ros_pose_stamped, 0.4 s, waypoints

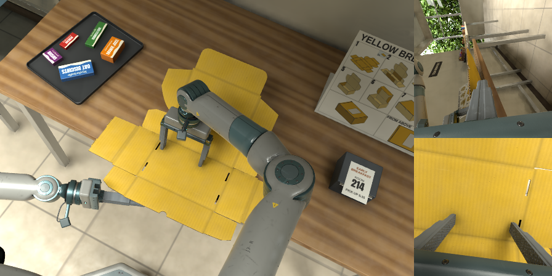R 597 18 801, -20 -1 -98, -3 100 0, 120. L 404 50 807, 36 -92 -14, -5 13 -99, 0. Base. Camera 165 -174 1861, 43 12 -89, 43 -90 9
right_pose: {position: {x: 0.5967, y: 0.0178, z: 0.8009}, orientation: {x: 0.015, y: -0.995, z: 0.002, w: 0.103}}
right_gripper: {position: 0.1200}
left_pose: {position: {x: 0.4035, y: 0.0501, z: 0.8075}, orientation: {x: -0.142, y: 0.741, z: -0.645, w: 0.121}}
left_gripper: {position: 0.0000}
base: {forward: 0.0000, left: 0.0000, turn_left: 0.000}

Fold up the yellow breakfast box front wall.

right_pose: {position: {x: 0.5957, y: 0.0177, z: 0.7908}, orientation: {x: 0.015, y: -0.995, z: 0.002, w: 0.103}}
right_gripper: {position: 0.1207}
left_pose: {position: {x: 0.4152, y: 0.0535, z: 0.8235}, orientation: {x: -0.148, y: 0.767, z: -0.613, w: 0.117}}
base: {forward: 0.0000, left: 0.0001, turn_left: 0.000}
